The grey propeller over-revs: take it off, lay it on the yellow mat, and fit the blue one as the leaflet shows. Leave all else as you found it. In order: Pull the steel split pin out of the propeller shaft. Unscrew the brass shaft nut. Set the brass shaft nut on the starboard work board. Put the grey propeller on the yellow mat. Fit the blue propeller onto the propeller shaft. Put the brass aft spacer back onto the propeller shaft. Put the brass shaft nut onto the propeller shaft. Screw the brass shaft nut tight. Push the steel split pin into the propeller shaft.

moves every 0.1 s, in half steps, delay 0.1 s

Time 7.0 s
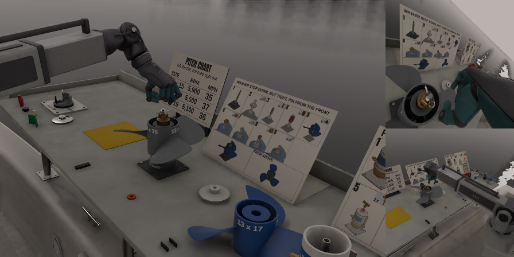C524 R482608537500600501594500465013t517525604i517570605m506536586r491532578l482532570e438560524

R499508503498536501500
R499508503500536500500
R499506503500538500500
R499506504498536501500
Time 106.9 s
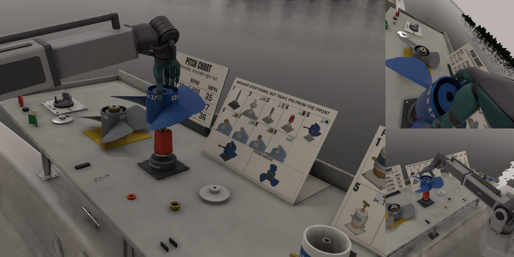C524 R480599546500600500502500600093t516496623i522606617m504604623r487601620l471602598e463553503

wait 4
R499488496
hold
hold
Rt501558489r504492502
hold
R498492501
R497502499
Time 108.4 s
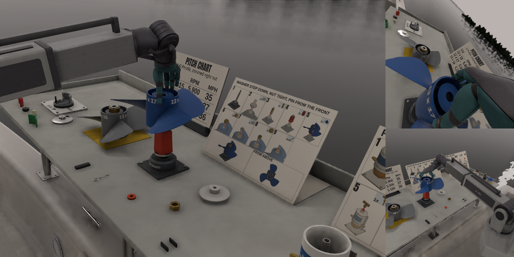C524 R480602545500600500502500600093t515496624i522606617m504604623r487602620l471602598e463555503

hold
R500492500
R500498500
R500502500
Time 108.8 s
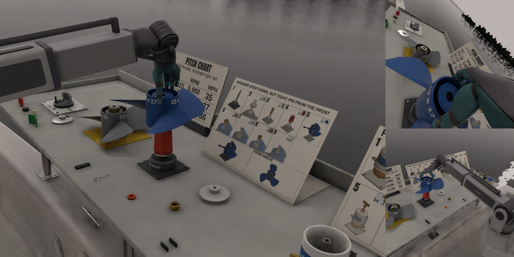C524 R480602545500600500502500600093t516496624i522606617m504604623r487602620l471602598e463555503

R499502498
R499500498
R500498500t500558489i495477504m502477502
R500498500
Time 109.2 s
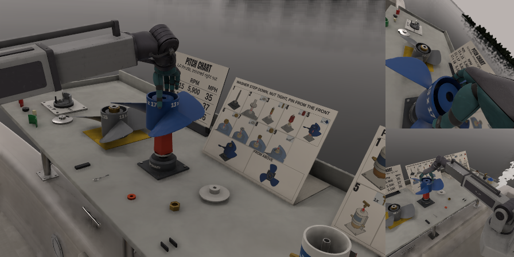C524 R480605545500600500502500600093t515496624i522606617m504604623r487602620l471602598e463558503

R498498501
R498500501
R500500500
R499500498
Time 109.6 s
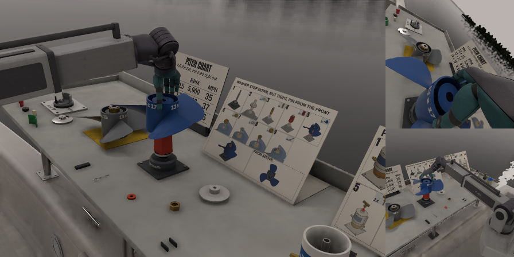C524 R480607545500600500502500600093t515496624i521606617m504604623r487602620l471602598e463559503

R497500499
R497496499
hold
hold
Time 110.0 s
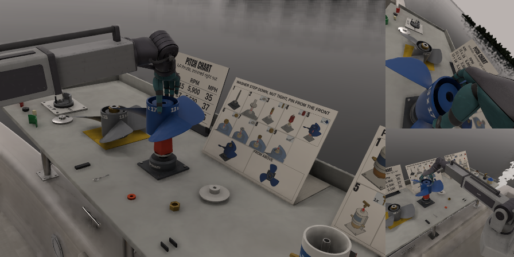C524 R480609545500600500502500600093t515496623i521606617m504604623r487602620l471602598e463561503

R498506501
R498520501
R500530500
R500526500
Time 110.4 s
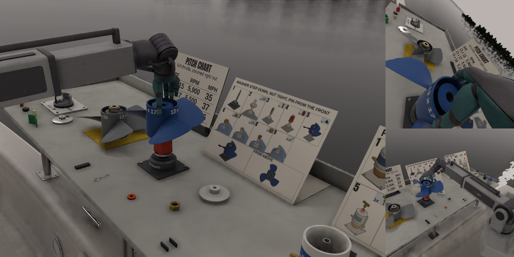C524 R480612545500600500502500600093t515496623i521606617m504604623r487602620l471602598e462564503

R500526500
R498526501
R497526499
R497526499
